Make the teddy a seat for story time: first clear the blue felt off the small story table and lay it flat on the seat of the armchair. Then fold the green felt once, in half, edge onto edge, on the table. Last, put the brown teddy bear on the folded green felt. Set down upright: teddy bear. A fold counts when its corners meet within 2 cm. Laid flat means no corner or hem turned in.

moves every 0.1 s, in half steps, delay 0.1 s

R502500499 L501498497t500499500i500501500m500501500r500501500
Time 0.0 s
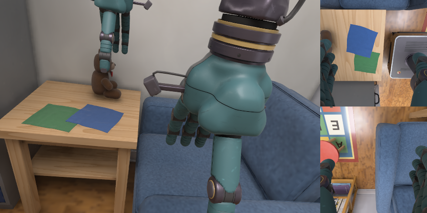C529 R530568316500600500494500600202t500381732i537616735m500616735r463616735e469402267 L464545425500600500506500400202t500620732i537383734m500383734r463383734e399374394

R500502504t500506500i500494500m500494500r500494500 L497502499t500494500i500506500m500506500r500506500
R495506513t500511500i500489500m500489500r500489500 L491506499t500488500i500512500m500512500r500512500
R491510525500502500500t500511500i500489500m500489500r500489500 L480514500500502500500t500489500i500512500m500512500r500512500
R487514536500504500500t500509499i500489499m500489499r500489499 L472518501500504500500t500490500i500511500m500511500r500511500
R483518546500504500500t500507499i500489499m500489499r500489499 L464524502500504500500t500493500i500511500m500511500r500511500
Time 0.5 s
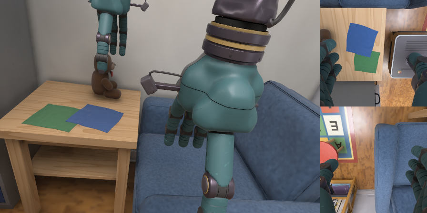C529 R528569320500600500495500600184t500392732i537605735m500605735r463605735e468402270 L461547425500600500505500400183t500608732i537396735m500396735r463396735e398374394

R478520555500504500500t500506500i500489500m500489500r500489500 L460528504500504500500t500494500i500511500m500511500r500511500
R476524560500504500500t500507500i500488500m500488500r500488500 L453532503501504502500t500494500i500511500m500511500r500511500
R475524563502504499500t500508500i500487500m500487500r500487500 L452532505501504502500t500493500i500511500m500511500r500511500
R475524563502504499500t500508500i500488500m500488500r500488500 L451532503500504500500t500492500i500511500m500511500r500511500
R476522565502504499500t500509500i500488500m500488500r500488500 L451532503500504500500t500491499i500511500m500511500r500511500
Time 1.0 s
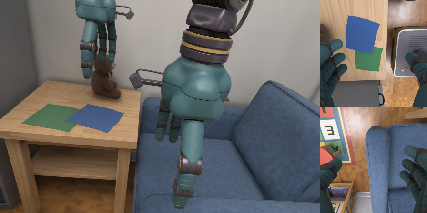C529 R522575336500600499499501600155t500402732i537586734m500586734r463586734e468406281 L449555427500600499501499400157t500598733i537413735m500413735r463413735e398375396

R474524566502504499500t500509499i500488500m500488500r500488500 L451532503503506501500t500491499i500511500m500511500r500511500
R473524564502504499500t500510499i500488500m500488500r500488500 L451532503t500491499i500512500m500512500r500512500
R473524564503504501500t500511500i500488500m500488500r500488500 L453532503501504502500t500490500i500512500m500512500r500512500
R471522565503504501500t500511500i500488500m500488500r500488500 L455532502501504502500t500490500i500512500m500512500r500512500
R471524565502504499500t500511500i500488500m500488500r500488500 L458530503501504502500t500489500i500512500m500512500r500512500
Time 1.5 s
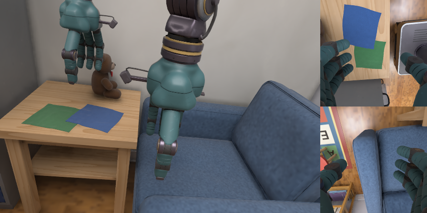C529 R515581353499600499504501600124t500416732i537568734m500568734r463568734e465412295 L436565428501600500496500400126t500585732i537431735m500431735r463431735e398376399

R471522565502506499500t500512500i500488500m500488500r500488500 L458530503501504502500t500489500i500512500m500512500r500512500
R468522564t500512500i500488500m500488500r500488500 L459530500501506502500t500489500i500512500m500512500r500512500
R470522561502504499500t500511500i500488500m500488500r500488500e473526559 L461530501t500489500i500512500m500512500r500512500
R468522562502504499500t500512500i500488500m500488500r500488500e471528560 L463530501501504502500t500488500i500512500m500512500r500512500
R468520562502504499500t500512500i500488500m500488500r500488500e474530557 L463530501500504500500t500488500i500512500m500512500r500512500
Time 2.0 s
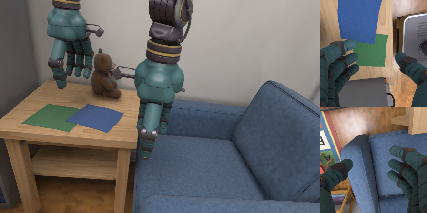C529 R506587370500600499509501600090t500432732i537550735m500550735r463550735e461418308 L425573429500600500492500400093t500569732i537448735m500448735r463448735e400380404

R465522561502504499500t500512500i500488500m500488500r500488500e475530554 L465530500500504500500t500488500i500512500m500512500r500512500
R466522563504504498500t500512500i500488500m500488500r500488500e473530553 L466528502503504501500t500488500i500513500m500513500r500513500
R466522563502504499500t500512500i500495500m500495500r500495500e474534550 L467530499501506502500t500488500i500506500m500506500r500506500
R468520562503504501500t500512500i500496500m500496500r500496500e472536551 L469530498t500488500i500506500m500506500r500506500
R465520561503504501500t500512500i500498500m500498500r500498500e471536549 L470528500501504502500t500488500
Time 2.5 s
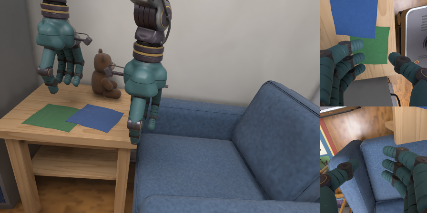C529 R497593386500600499513501599057t500449732i537535734m500535734r463535734e455425320 L415582430500600499487499401060t500552732i537464735m500464735r463464735e403385410

R462520560502504499500t500512500 L471528499501504502500t500488500
R462520558502504499500t500503500i500498500m500498500r500498500 L475526498502504499500t500493500
R460518559504504498500t500510497i500494498m500494498r500494498 L477528497500504500500t500494498i500504499m500504499r500504499
R457520558502504499500t500504500i500500501m500500501r500500501 L481526497501504502500t500498500i500500499m500500499r500500499
R457518558502504499500t500507499i500498500m500498500r500498500 L488526497501504502500t500498500i500501500m500501500r500501500
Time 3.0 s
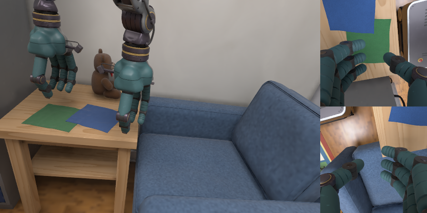C529 R487599402500600499517501599040t500462731i537530734m500530734r463530734e448433331 L408590430501600499484500401043t500539731i537469734m500469734r463469734e404391418

R455518556t500512497i500495499m500495499r500495499 L491524495501504502500t500492498i500503499m500503499r500503499
R455516552503502501500t500499501i500501500m500501500r500501500 L493522494501504502500t500485495i500507498m500507498r500507498
R450516552503504501500t500497501 L498520494t500501500i500499500m500499500r500499500
R451514549i500505501m500505501r500505501 L501522493502504499500t500503502i500496501m500496501r500496501
R451514549504502498500t500498501 L502520495
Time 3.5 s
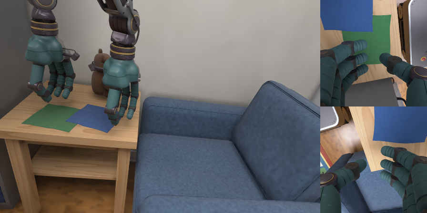C529 R474603417499600499520501598037t500466731i537531734m500531734r463531734e439441341 L406596430500600500480500402032t500532729i537471733m500471733r463471733e409398422

R454514544502502499500 L501518493500502500500
R460510539503504501500 L502514495501502502500
R468508531 L502514495
R477506523 L504510494500502500500
R483504516 L502506495500502500500
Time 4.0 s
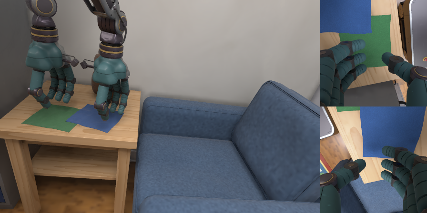C529 R463607428500600499522501597040t500465732i537533734m500533734r463533734e431447347 L406601429500600500478500402040t500536732i537468734m500468734r463468734e414403425

R491502508
hold
R501498497 L503498497
hold
hold
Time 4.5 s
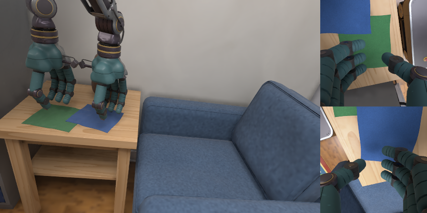C529 R461607430500600500522500597040t500465732i537533734m500533734r463533734e430449348 L406602429500600500477500403040t500536732i537468734m500468734r463468734e415404426

hold
hold
R503498497 L505496496
hold
R503498497
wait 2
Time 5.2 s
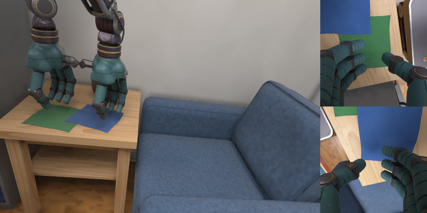C529 R462607429500600500522500597040t500465732i537533734m500533734r463533734e430448348 L406602429500600500477500403040t500536732i537468734m500468734r463468734e415404425

R503514497500502500500
R507530495
R508544494
R510542498
R506534498502502499500
R503522497
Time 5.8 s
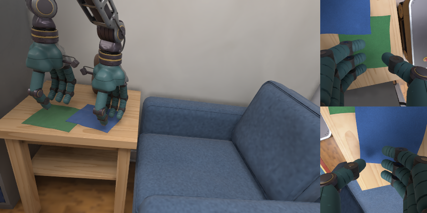C529 R463615429499600499523501597040t500465732i537533734m500533734r463533734e432455349 L406602429500600500477500403040t500536732i537468734m500468734r463468734e415404425

R501516497
R501514497
R502516499
R502514499
R501510497
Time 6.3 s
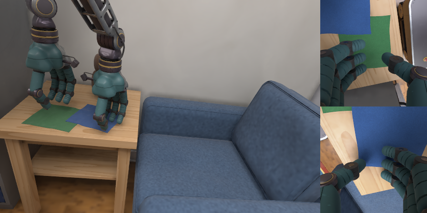C529 R463620429500600500524500597040t500465732i537533734m500533734r463533734e432459350 L406602429500600500477500403040t500536732i537468734m500468734r463468734e415404425

hold
hold
R517506493 L520500496500502500500
R534506488500502500500 L536498493500504500500
R549506483500504500500 L551498493501504502500
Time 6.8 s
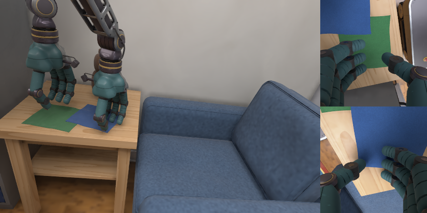C529 R464621429500600500524500597039t500465732i537533734m500533734r463533734e432460350 L408602429500600500477500403040t500536732i537468734m500468734r463468734e416404425

R554506483502504499500t500499500 L556498493501504502500
R556506483502504499500t500499501 L559498494500506500500
R553506482502506499500t500498501 L557498495500506500500
R545506483 L547498493500506500500
R536506487 L537498495
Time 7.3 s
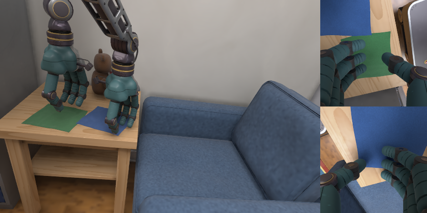C529 R476621426499600500528500596038t500466731i537533734m500532734r463533734e439463347 L421602428500600500473500404040t500536732i537468734m500468734r463468734e424403420

R520506491 L520500496
R508506494t500497501 L507500497
hold
Rt500501501i500497500m500498500r500497500
Rt500504500i500495500m500495500r500495500
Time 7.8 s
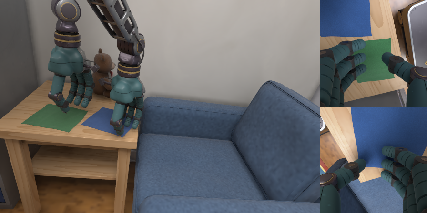C529 R481621425499600500529500596039t500465732i537533734m500533734r463533734e442464345 L426602427500600500471500404040t500536732i537468734m500468734r463468734e427404419

R502506495
Rt500505500i500495500m500495500r500495500
R503506497i500495500m500495500r500495500
Rt500504500i500495500r500495500
Rt500504500i500495500m500495500r500495500
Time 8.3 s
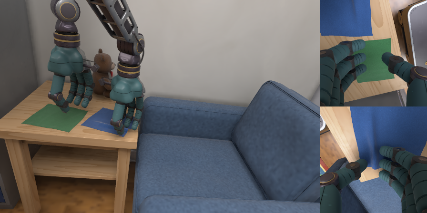C529 R481621425500600500529500596028t500470731i537526734m500526734r463526735e441464345 L426602427500600500471500404040t500536732i537468734m500468734r463468734e427404419

R500506496500502500500i500495500m500495500r500495500
Rt500503501i500495500r500495500
R501506497502500499500t500503501i500495500m500496500r500495500
Rt500504500i500496500m500496500r500495500
Rt500504500i500495500m500496500r500495500
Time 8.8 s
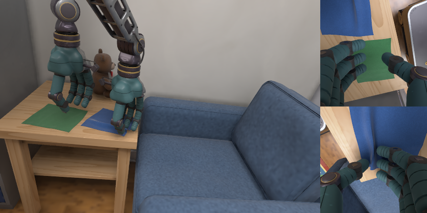C529 R481621425500600500529500596018t500474732i537519734m500520734r463519735e441464346 L426602427500600500471500404040t500536732i537468734m500468734r463468734e426404419

Rt500504500i500495500m500496500r500495500
Rt500504500i500495500m500496500r500495500
Rt500504500i500495500m500496500r500495500
Rt500504501i500495500m500496500r500495500
Ri500495500m500496500r500495500
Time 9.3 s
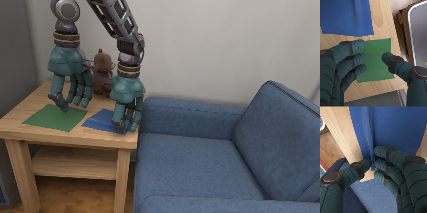C529 R481621425500600500529500596006t500480731i537512734m500514734r463512735e441464346 L426602427500600500471500404040t500536732i537468734m500468734r463468734e426404419

Rt500503501i500495500m500496500r500495500
Rt500504500i500495500m500495500
Rt500499500m500495500
Ri500498500m500494500
Rt500504499m500497499r500498500
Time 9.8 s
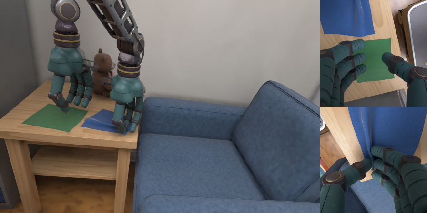C529 R481621425500600500529500596000t500482732i537505735m500511735r463506735e441464346 L426602427500600500471500404040t500536732i537468734m500468734r463468734e426404419

Rt500507498i500499499m500497498r500497499
Rt500510497i500497498m500496497r500496498
hold
hold
hold
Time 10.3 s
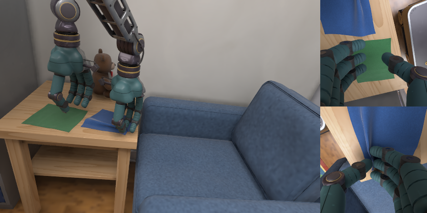C529 R481621425500600500529500596000t500483732i537503733m500512735r463502733e441464346 L426602427500600500471500404040t500536732i537468734m500468734r463468734e426404419

Rm500494498
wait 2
R501494497501500502500
R502484495503500507500
R506482493509500516500
R508486494513498525500
R510492493515498530500 L503498497
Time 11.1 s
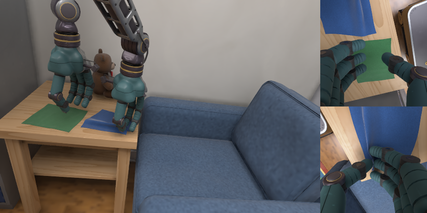C529 R481618424493600503529499596000t500484732i537502733m500512735r463501733e445462343 L426602427500600500471500404040t500536732i537468734m500468734r463468734e427404419

R510496493516498532500
R510496493516500532500
R508494494516500532500 L501498497
R508494494516500532500
R508496492516500532500
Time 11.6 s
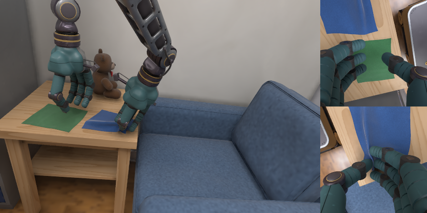C529 R482617424467593515528494596000t500484732i537502733m500512735r463501733e463472330 L426602427500600500471500404040t500536732i537468734m500468734r463468734e426404419

R508496494515498530500
R507498495514498527500
R503500497508500518500
hold
R498498496
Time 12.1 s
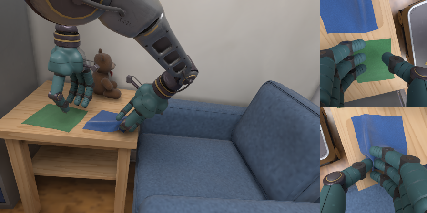C529 R483616424448582523529491595000t500484732i537502733m500512735r463501733e470492322 L426602427500600500471500404040t500536732i537468734m500468734r463468734e426404419

hold
hold
hold
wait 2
R497498497
hold
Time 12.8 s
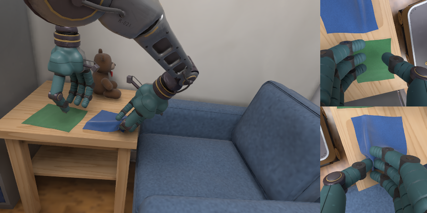C529 R483616424448582524529491595000t500484732i537502733m500512735r463501733e470493322 L426602427500600500471500404040t500536732i537468734m500468734r463468734e426404419

hold
hold
L517506499500496500500
L533516501500492500500
L550528505500486500500
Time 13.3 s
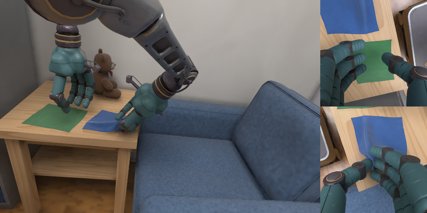C529 R482616424448582524529491595000t500484732i537502733m500512735r463501733e470492322 L428603427500600500473500404040t500536732i537468734m500468734r463468734e427404419

L563534506500482500500
L570540507502480499500
L568540506502480499500
L552538504502486499500
L529532503502492499500
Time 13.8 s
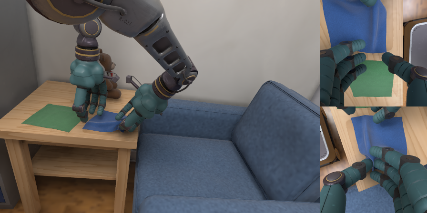C529 R482616424448582524529491595000t500484732i537502733m500512735r463501733e470492322 L443613430499600499490499401040t500536732i537468734m500468734r463468734e438414420

R499498498 L513526499
L504520498
L501516497501500497500
L501516497
L502516499
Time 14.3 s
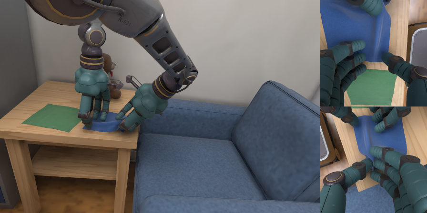C529 R482616424448582524529491595000t500484732i537502733m500512735r463501733e470492322 L446619430500600500492500400040t500536732i537468734m500468734r463468734e443421421

L502514499
hold
hold
Lt500497499i500501500m500500501r500501500
Lt500495499i500502500m500502500r500502500
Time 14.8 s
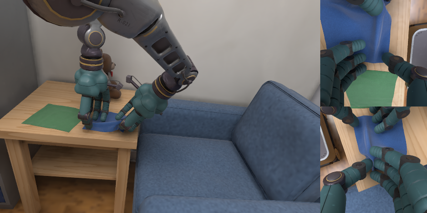C529 R482616424448582524529491595000t500484732i537502733m500512735r463501733e470493322 L446620430500600499492500400040t500536731i537468734m500468734r463468734e443422422

R500498496 Lt500494499r500503500
L501508497t500495499
R501498497 L500504496t500496499i500502500m500502500
Lt500497500r500502500
Li500502500
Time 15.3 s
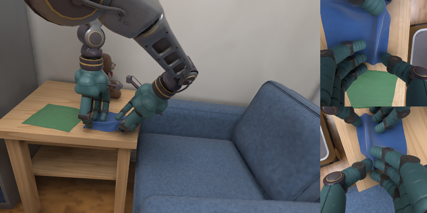C529 R482616424448582524529491595000t500484732i537502733m500512735r463501733e470492322 L446620430500600500492500400032t500530730i537470734m500470733r463470734e443422422

Lt500498500m500502500r500502500
Lt500498500i500502500r500503500
Lt500498500
Lt500498500m500501500
L501502497t500497500i500502500m500502500r500502500
Lt500497500i500502500r500503500
Lt500497500i500503500m500503500
Lt500497499r500503499
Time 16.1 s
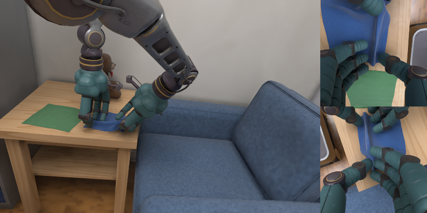C529 R482616424448582524529491595000t500484732i537502733m500512735r463501733e470492322 L446620430500600500492500400022t500525730i537475733m500474733r463475734e443422422

Li500503500m500503500r500503500
Lt500497500
Lt500498500r500502500
Lt500498500i500502500m500501500r500502500
Lt500498500m500502500r500502500
Li500502500r500502500
Lt500498500m500502500r500502500
Lt500497500i500502500m500502500r500502500
Lt500497499i500502500m500502500r500503500
Lt500497499i500503500m500502500
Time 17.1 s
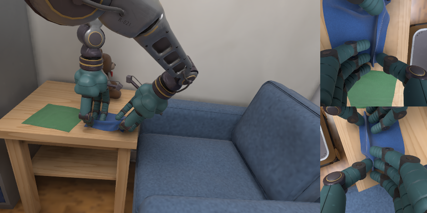C529 R482616424448582524529491595000t500484732i537502733m500512735r463501733e470492322 L446620430500600500492500400011t500519729i537480733m500480733r463480733e443422422

Lt500497499m500502500r500503500
Li500502500m500502500
Lt500498500i500502500m500502500
Lt500498500m500502500r500502500
Lt500498500
Lt500498500i500502500m500502500r500502500
Lt500498500r500502500
